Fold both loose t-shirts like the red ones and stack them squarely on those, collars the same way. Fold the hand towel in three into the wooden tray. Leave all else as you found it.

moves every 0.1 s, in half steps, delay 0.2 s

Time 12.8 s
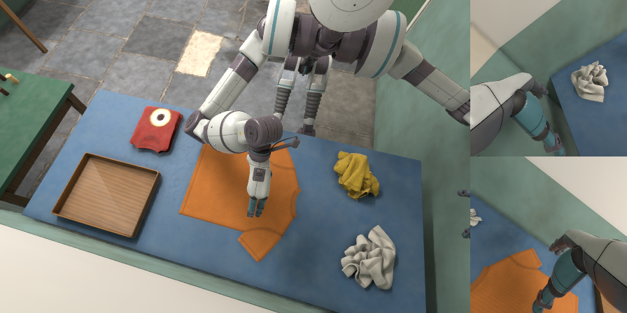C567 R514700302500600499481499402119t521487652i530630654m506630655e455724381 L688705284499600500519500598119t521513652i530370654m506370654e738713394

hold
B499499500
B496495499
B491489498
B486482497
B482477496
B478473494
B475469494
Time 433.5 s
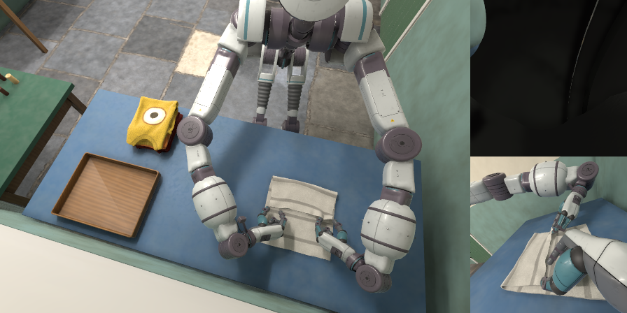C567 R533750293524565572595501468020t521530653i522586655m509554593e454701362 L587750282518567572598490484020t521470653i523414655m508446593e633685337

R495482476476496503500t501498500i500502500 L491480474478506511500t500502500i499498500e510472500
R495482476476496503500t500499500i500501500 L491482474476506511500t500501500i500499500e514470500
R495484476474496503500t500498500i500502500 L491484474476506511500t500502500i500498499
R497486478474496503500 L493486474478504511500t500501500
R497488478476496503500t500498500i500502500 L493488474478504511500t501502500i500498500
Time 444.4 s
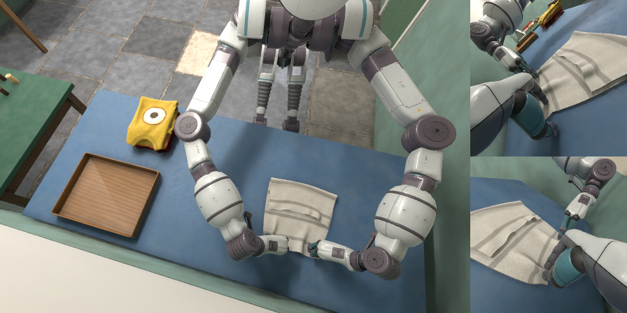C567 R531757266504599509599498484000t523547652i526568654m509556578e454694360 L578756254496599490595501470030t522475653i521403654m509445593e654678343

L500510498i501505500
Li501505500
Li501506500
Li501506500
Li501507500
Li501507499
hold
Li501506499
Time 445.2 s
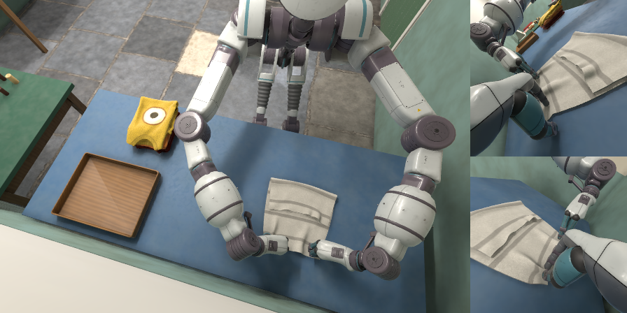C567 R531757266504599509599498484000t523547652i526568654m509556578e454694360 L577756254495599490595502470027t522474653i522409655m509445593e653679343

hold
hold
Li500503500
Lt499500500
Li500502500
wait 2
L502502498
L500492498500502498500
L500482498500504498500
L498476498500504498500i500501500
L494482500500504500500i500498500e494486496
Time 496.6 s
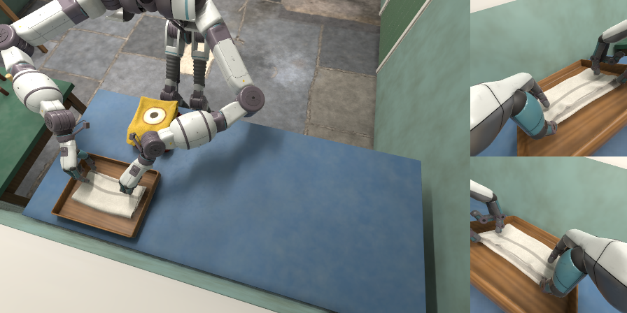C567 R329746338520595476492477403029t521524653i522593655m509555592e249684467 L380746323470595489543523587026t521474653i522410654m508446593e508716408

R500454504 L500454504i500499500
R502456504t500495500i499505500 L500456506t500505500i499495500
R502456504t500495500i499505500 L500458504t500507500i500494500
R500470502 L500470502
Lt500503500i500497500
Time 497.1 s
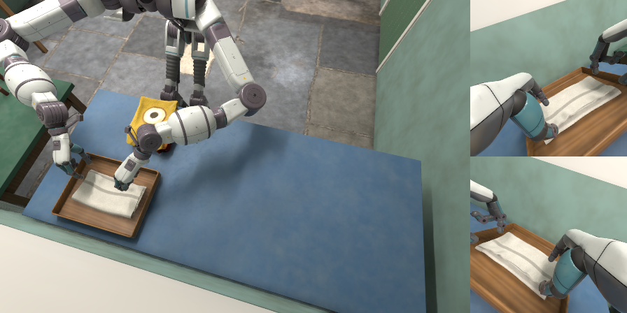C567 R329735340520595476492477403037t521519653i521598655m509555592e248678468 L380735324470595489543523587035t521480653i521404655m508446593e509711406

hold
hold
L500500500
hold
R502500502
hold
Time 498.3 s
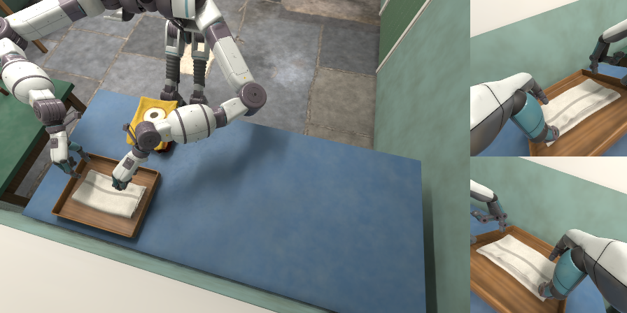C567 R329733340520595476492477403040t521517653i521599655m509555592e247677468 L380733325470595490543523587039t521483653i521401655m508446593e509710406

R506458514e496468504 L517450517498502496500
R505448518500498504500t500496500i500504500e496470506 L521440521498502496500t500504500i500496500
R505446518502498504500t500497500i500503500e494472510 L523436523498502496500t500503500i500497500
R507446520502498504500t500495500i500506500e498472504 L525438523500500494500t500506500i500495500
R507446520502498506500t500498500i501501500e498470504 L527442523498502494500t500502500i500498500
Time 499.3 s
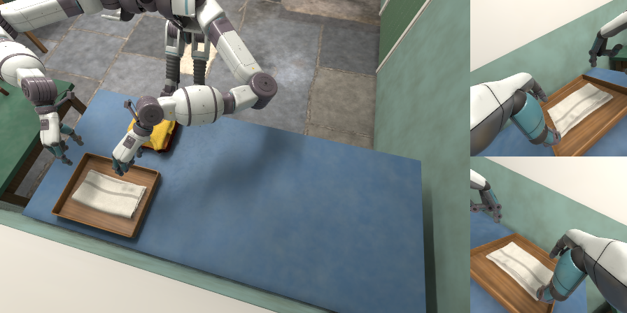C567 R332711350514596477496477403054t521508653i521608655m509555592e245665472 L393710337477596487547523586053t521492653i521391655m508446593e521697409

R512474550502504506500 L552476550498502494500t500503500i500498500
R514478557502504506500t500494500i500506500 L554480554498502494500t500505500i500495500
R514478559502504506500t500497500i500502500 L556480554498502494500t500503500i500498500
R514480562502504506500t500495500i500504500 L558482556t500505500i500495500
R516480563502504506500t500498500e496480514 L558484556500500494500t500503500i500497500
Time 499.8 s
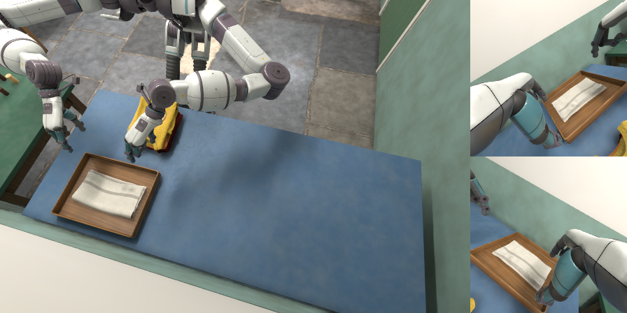C567 R335705363508597477494477403063t521502653i521614655m509555592e243662476 L407704349481597485549523584062t521499653i521386655m508446593e534691418

R516482565502504506500t500495500i500506500e496476512 L558484556500500494500t500505500i500494500e556468552
R516482563502504508500t500498500i500503500e496478510 L558486554500502494500t500503500i500497500
R514484561502504506500t500495500i500505500e498486510 L556484552498502494500t500505500i500495500
R514486557502504506500t500497500i500502500e498486508 L554486550i500498500
R512486554502504506500t500494500i500505499e500482506 L550486548500502496500t500505500i500495499
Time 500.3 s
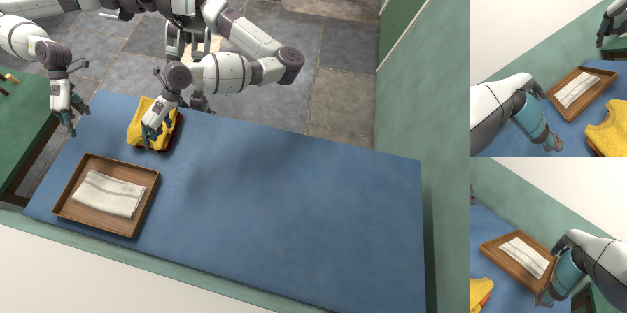C567 R339700379502597477491477403070t521497653i521620655m509555592e241658480 L422700363485597483551522583072t521505653i521379655m508446593e548684432

R512486550502504506500t500497500i500502500 L547488544500502496500i500498500
R513484544t500495500i500505499 L541486539500502496500t501505499i501495499
R509490532502502504500t500495499i500505499 L531490529500500496500t501504499i501496499
R505494516i500504499 L516494515t500504499
hold
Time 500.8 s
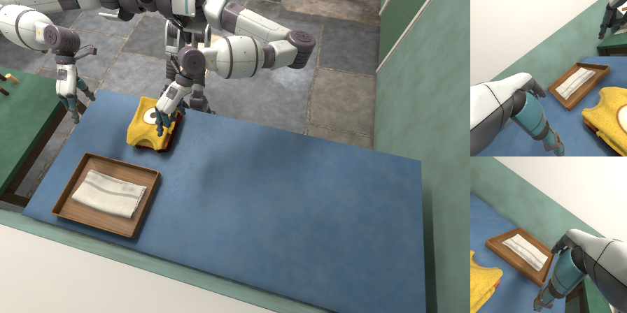C567 R341697391498597477489477403081t521489653i521627654m509555592e241655482 L433697374488598482552522583082t522512653i522373654m508446593e558678445

R500502498
hold
hold
hold
hold
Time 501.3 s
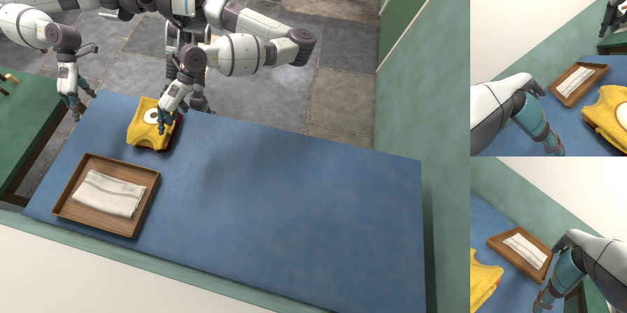C567 R341697392497597477489477403084t521487652i521628653m509555592e241655481 L433697374489598482552521583085t521514652i522371653m508446593e558677446

hold
hold
hold
hold
hold
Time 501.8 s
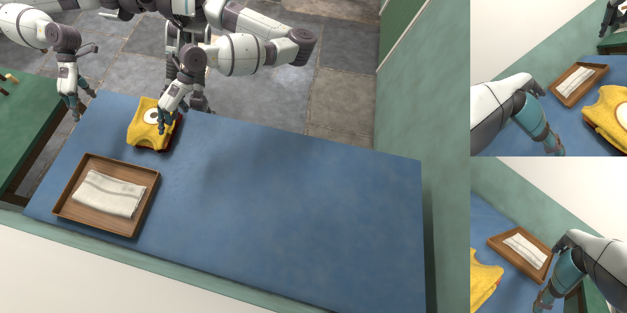C567 R341697392497597477489477403084t521487652i521628653m509555592e241655481 L433697374489598482552521583085t521514652i522371653m508446593e558677446

hold
hold
hold
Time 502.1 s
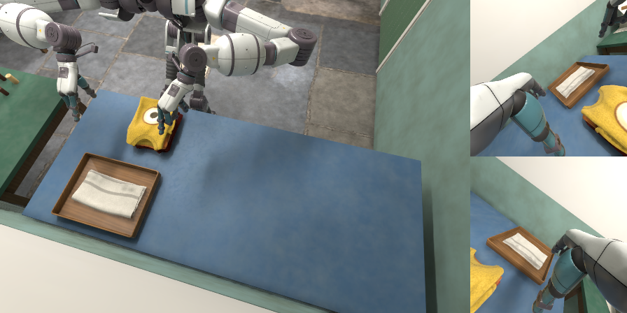C567 R341697392497597477489477403084t521487652i521628653m509555592e241655481 L433697374489598482552521583085t521514652i522371653m508446593e558677446

hold
hold
hold
hold
hold
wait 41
done
